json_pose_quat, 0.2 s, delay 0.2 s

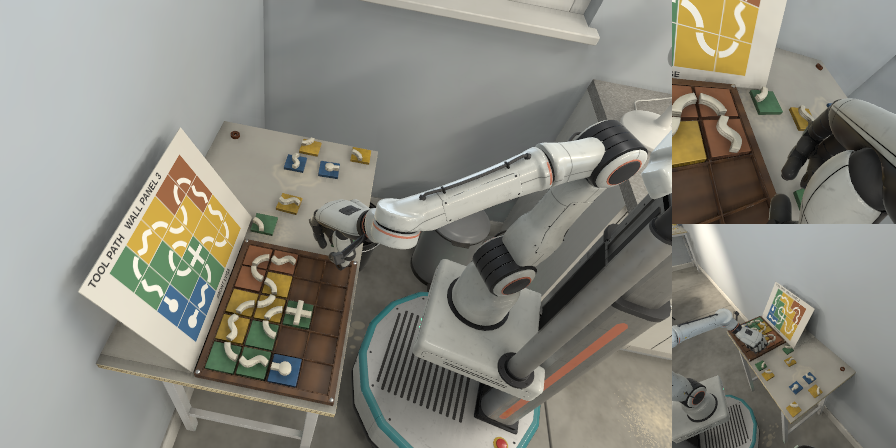R 461 143 57, 4 -1 -100, 82 -57 4, 8, tips 24 45 154, 25 87 156, 9 62 105, -14 57 93, -30 55 84. Base. Camera 312 756 930, 14 -62 -77, -93 -35 11
{"arm": {"position": [0.461, 0.143, 0.057], "rotation": [0.014, 0.885, 0.465, 0.016], "gripper": 0.008, "thumb": [0.024, 0.045, 0.154], "index": [0.025, 0.087, 0.156], "middle": [0.009, 0.062, 0.105], "ring": [-0.014, 0.057, 0.093], "little": [-0.030, 0.055, 0.084]}, "base": [0.000, 0.000, 0.000]}

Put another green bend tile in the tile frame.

{"arm": {"position": [0.457, 0.046, 0.041], "rotation": [0.028, 0.892, 0.450, 0.014], "gripper": 0.003, "thumb": [0.025, 0.050, 0.153], "index": [0.026, 0.082, 0.155], "middle": [0.009, 0.062, 0.102], "ring": [-0.014, 0.058, 0.091], "little": [-0.030, 0.056, 0.082]}}
